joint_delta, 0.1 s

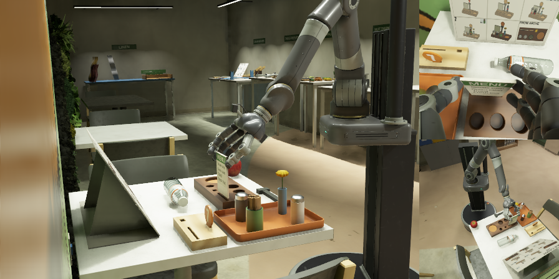R joints -72 27 -29 125 33 -16 91, 543 388 893, 67 29 -68, 40 -92 0, 86, tips 0 -58 176, 30 45 178, 0 52 178, -30 46 178. Torso joints 680. Base. Camera 482 1778 1214, 7 -98 -18, -100 -7 -3

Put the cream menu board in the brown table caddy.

R517511519503496477517485t500502500i500500500m500495500r500500500 B500500500
